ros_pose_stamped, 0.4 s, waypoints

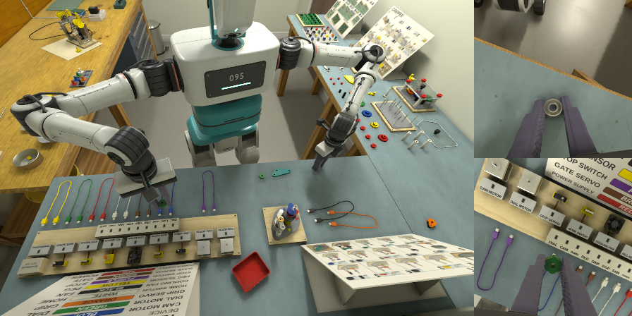R 391 -321 198, 0 0 -100, 2 -100 0, 23. L 355 313 12, 0 0 -100, -25 97 0, 25. Base. Camera 709 -224 782, -54 23 -81, 36 93 2
right_pose: {position: {x: 0.3909, y: -0.3212, z: 0.1977}, orientation: {x: 1.000, y: 0.012, z: 0.001, w: 0.001}}
right_gripper: {position: 0.0227}
left_pose: {position: {x: 0.3551, y: 0.3131, z: 0.0123}, orientation: {x: 0.127, y: -0.992, z: 0.000, w: 0.001}}
left_gripper: {position: 0.0248}
base: {forward: 0.0000, left: 0.0000, turn_left: 0.000}

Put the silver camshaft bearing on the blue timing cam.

right_gripper: {position: 0.0005}
left_pose: {position: {x: 0.3566, y: 0.3109, z: 0.0313}, orientation: {x: 0.130, y: -0.992, z: 0.002, w: 0.001}}
left_gripper: {position: 0.0000}
base: {forward: -0.0001, left: 0.0000, turn_left: 0.000}
